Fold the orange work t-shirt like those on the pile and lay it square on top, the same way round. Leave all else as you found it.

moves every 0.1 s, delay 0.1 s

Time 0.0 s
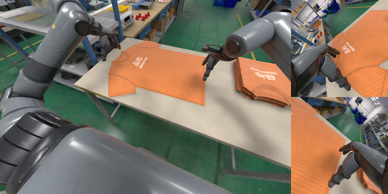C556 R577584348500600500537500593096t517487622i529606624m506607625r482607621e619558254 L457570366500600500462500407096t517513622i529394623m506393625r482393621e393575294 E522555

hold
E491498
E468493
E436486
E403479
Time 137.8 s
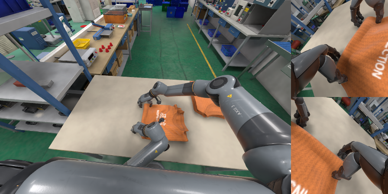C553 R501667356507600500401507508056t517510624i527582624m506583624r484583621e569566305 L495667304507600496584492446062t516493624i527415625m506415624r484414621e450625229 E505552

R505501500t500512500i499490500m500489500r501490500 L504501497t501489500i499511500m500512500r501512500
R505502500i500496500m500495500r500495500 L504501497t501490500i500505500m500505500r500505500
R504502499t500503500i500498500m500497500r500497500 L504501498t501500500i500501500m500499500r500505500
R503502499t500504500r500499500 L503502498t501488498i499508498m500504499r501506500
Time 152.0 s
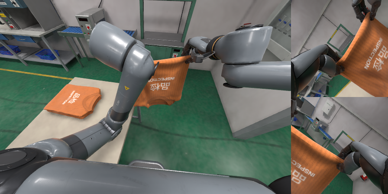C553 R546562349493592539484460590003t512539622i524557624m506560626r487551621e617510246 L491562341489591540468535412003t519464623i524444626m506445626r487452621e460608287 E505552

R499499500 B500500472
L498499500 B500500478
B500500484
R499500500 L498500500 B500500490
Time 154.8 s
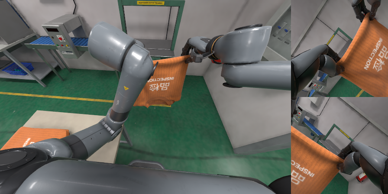C552 R545562350493592540484460590003t512539622i524557624m506560626r487551621e617510247 L491561341489591540468535412003t519464623i524444626m506445626r487452621e460608288 E505552

R499499500 B500500545
R499498498 L498499498 B500500551
B500500557
R499500500 B500500563
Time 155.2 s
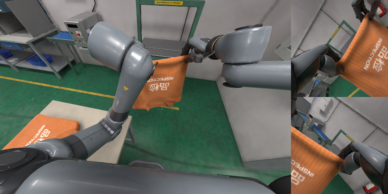C553 R545562350492592539483460590003t512539622i524557624m506560626r487551621e617510246 L490562341489591540468535412003t519464623i524444626m506445626r487452621e460608287 E505552

B500500568
B500500573
L498499499 B500500577
B500500580
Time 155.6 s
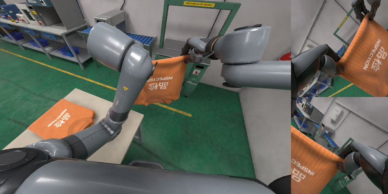C553 R545562350492592539483460590003t513539622i524557624m506560626r487550621e617509246 L490562341489591540468535412003t519464623i524444626m506445626r487452621e460608287 E505552

B500500581
B500500583
R500499500 B500500584
B500500584
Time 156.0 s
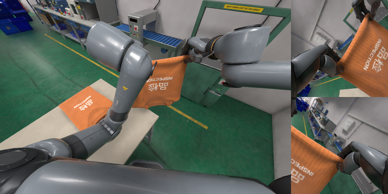C553 R545562350492592539483460590003t513539622i524557624m506560626r487550621e617509246 L490561341489591540468535412003t519464623i524444626m506445626r487452621e460608287 E505552

B500500583
B500500582
B500500578
Li498522491 B500500574
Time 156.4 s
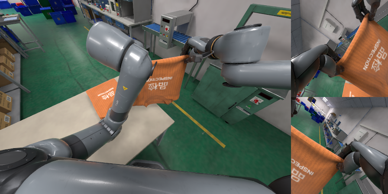C553 R545562350492592539483460590003t514538622i524557624m506560626r487550621e617509246 L490561341489591540468535412003t518464623i524445626m506445626r487452621e460608287 E505552

B500500571
B500500566
Lm500513494 B500500561
B500500555
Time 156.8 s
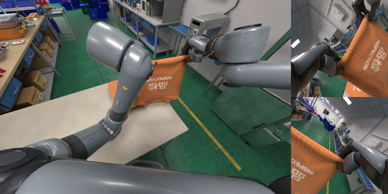C553 R545562350492592539483460590003t514538622i524557624m506560626r487550621e617509246 L490561341489591540468535412003t518465623i524445626m506445626r487452621e460608287 E505552

R501500499 B500500548
L501499500i498522490 B500500542
B500500534
R502499499 L501500499 B500500526
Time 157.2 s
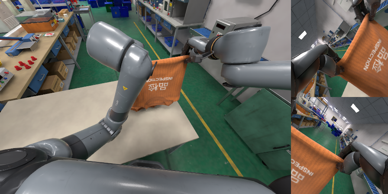C553 R545562350492592539483460590003t515538622i524557624m506559626r487550621e617509246 L490561341489591540468535412003t518465623i524445626m506446626r487452621e460608287 E505552

B500500518
R502500499 L501500499 B500500510
hold
hold
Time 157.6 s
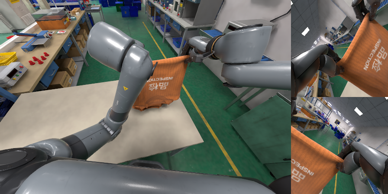C553 R545562350492592539483460590003t515538622i524557624m506559626r487550621e617510246 L491562341489591540468535412003t518465623i524446626m506446626r487452621e460608287 E505552

B500500500
hold
hold
hold
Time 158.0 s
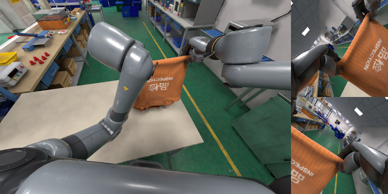C553 R545562349492592539483460590003t515538622i524557624m506559626r487550621e617510246 L491562341489591540468535412003t518465623i524446626m506446626r487452621e460608287 E505552

hold
hold
hold
hold
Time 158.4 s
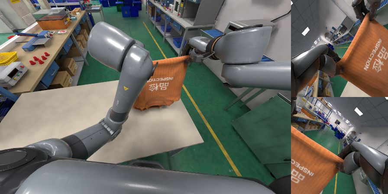C553 R545562349492592539483460590003t515538622i524557624m506559626r487550621e617510246 L491562341489591540468535412003t518465623i524446626m506446626r487452621e460608287 E505552

hold
hold
hold
hold
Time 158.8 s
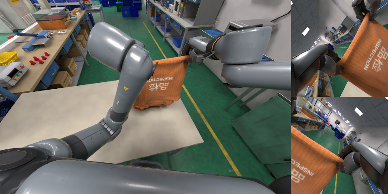C553 R545562349492592539483460590003t515538622i524557624m506559626r487550621e617510246 L491562341489591540468535412003t518465623i524446626m506446626r487452621e460608287 E505552

hold
hold
hold
R500501500 L500501500
R500506500e500506500 L500506500e500507500
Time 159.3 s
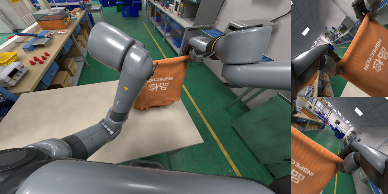C553 R545562349492592539483460590003t515538622i524557624m506559626r487550621e617510246 L491562341489591540468535412003t518465623i524446626m506446626r487452621e460608287 E505552

R500514500e500515499 L500514499e500514501
R500521500e500521500 L499521499e500521500
R500525500e501523501 L499525500e498524497
R500525500e501522501 L500525500e498524497
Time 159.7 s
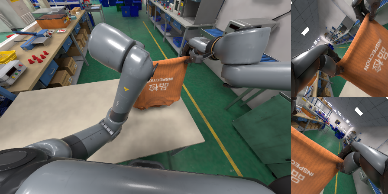C553 R545563350492592539483460590003t515538622i524557624m506559626r487550621e617510246 L491562341489591540468535412003t518465623i524446626m506446626r487452621e460609287 E505552

R500522500e500522500 L500522500e499522499
R500521499e500522500 L499521500e500521500
R501521499e501522499 L499521499e500521500
R501520500e500521500 L500520499e500521500
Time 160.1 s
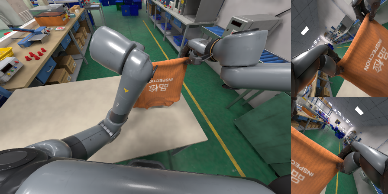C553 R545564349492592539483460590003t515538622i524557624m506559626r487550621e617510247 L491563341489591540468535412003t518465623i524446626m506446626r487452621e459609286 E505552

R500519500e500520500 L500519500e501520501
R500517500e500520499 L500517500e502518503
R500512500e500518497 L499512500e503514505
R500505500e500510498 L499506499e502507504
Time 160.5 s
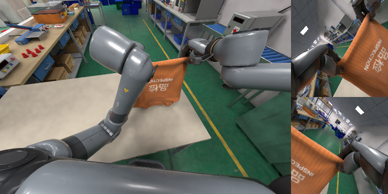C553 R545563349492592539483460590003t515538622i524557624m506559626r487550621e617510246 L491563341489591540468535412003t518465623i524446626m506446626r487452621e460609286 E505552

L500501499
hold
hold
L499500500
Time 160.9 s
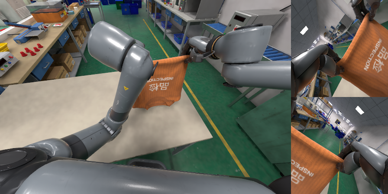C553 R545562350492592539483460590003t515538622i524557624m506559626r487550621e617510246 L491561341489591540468535412003t518465623i524446626m506446626r487452621e460608287 E505552

hold
B506500505
B520500515
B532501525
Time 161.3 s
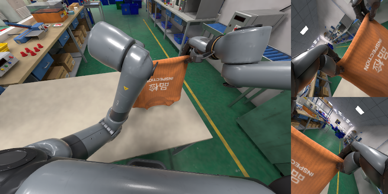C552 R545562350492591540483460590003t515538622i524557624m506559626r487550621e617510247 L491561341489591540468535412003t518465623i524446626m506446626r487452621e460608288 E505552

B535501528
R499503506 B528501522
R500499498
hold
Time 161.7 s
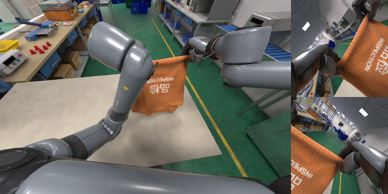C553 R545563349492592539483461590003t515538622i524557624m506559626r487550621e617510243 L491562340489591539468534411003t518465623i524446626m506446626r487452621e460608285 E505552

hold
hold
hold
hold
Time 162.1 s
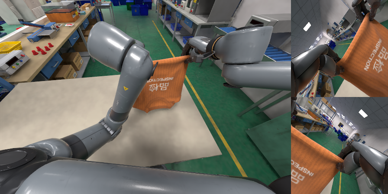C552 R545561350492591540483459590003t515538622i524558624m506559626r487550621e617510248 L491561341489591541468536412003t518465623i524446626m506446626r487452621e460608290 E505552

hold
hold
hold
R500499499
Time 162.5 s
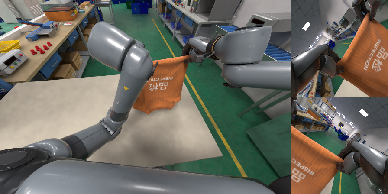C553 R545562349492592539483460590003t515538622i524558624m506559626r487550621e617510246 L491562341489591540468535412003t518465623i524446626m506446626r487452621e460608287 E505552

hold
hold
hold
R500501502 L500501503
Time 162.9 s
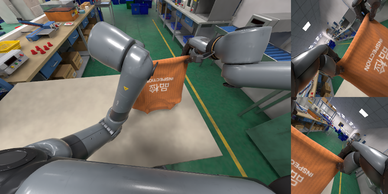C553 R545562349492592539483460590003t515538622i524558624m506559626r487550621e617510246 L491562341489591540468535412003t518465623i524446626m506446626r487452621e460608287 E505552

R499505507 L500504507
R498507511499501500500e497500513 L498507512499501500500
R497508512e498503515 L498509514e488502500
R498508513e498503516 L499509515e481501504
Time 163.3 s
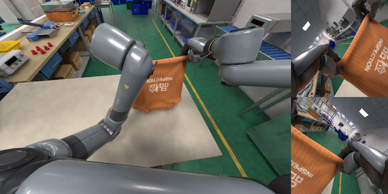C553 R545564352493592539484460590003t515538622i524557624m506559626r487550621e616509250 L490563344489591539468534412003t518465623i524446626m506446626r487452621e459609287 E505552

R498509514500501500500e497503517 L499509515e478500505
R498510515e497505518 L498510515499501499500e477499505
R498511515499501499500e497507518 L498511517e476498504
R498512516e497507518 L497512518499501499500e476498503
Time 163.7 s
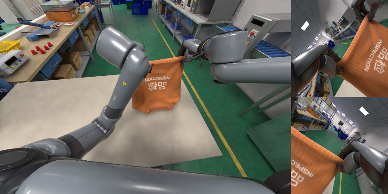C553 R544568359493592538485461591003t515538622i524557624m506559626r487550621e615511257 L490567350490592539467534412003t518465623i524446626m506446626r487452621e451609289 E505552

R497513517499501500500 L497513518499501500500e477498502
R497514516 L496513517499501500500e484500499
R497515516499500500500 L496514517499501499500e491502497
R497515517498500500500 L498515517498501499500
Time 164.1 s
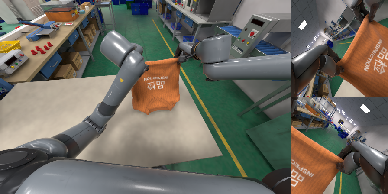C553 R543574366495593537486463592003t515538622i524557624m506559626r487550621e612513265 L489573358490592537466532411003t518465624i524446626m506446626r487452621e442608289 E505552

R497515518 L499515517498500500500
R497516519498500500500 L498516518498500500500
R498517519498500500500 L498517519498500499500
R499516518498500499500 L498518519498500499500
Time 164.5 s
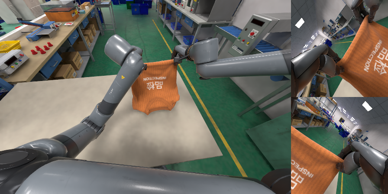C553 R541581374495594533486466593003t515538622i524557624m506559626r487550621e608514273 L488580366491594534466529411003t518465624i524446626m506446626r487452621e440609288 E505552

R500516517498500499500 L498519519498500500500
R499516517498500500500 L498518517498500500500
R498517517498500500500 L498517516498500499500
R498517516498500500500e488506516 L497517516498500499500
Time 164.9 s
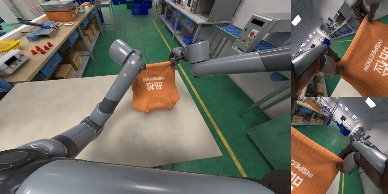C553 R541588381495595530486470594003t515538622i524557624m506559626r487550621e604517281 L487588374492595531466526410003t518465624i524446626m506446626r487452621e440609288 E505552

R498516515498500500500 L497517516498500500500
R499516514498500499500 L497516516498500500500
R499516514498500499500 L497515515498500499500
R499515514498500500500 L497514513498500499500
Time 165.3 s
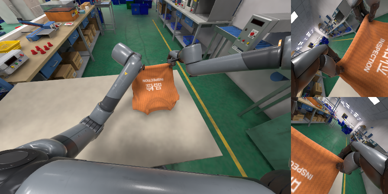C553 R540596388496596526485473595003t515538622i524557624m506559626r487550621e598520288 L486595381492596527466523409003t518465624i524446626m506446626r487452621e440609288 E505552

R498514513498500500500 L498514512498500500500
R497512512 L499513512498500500500
R498512511499500499500 L499513511
R499510510498500500500 L498511511499500499500
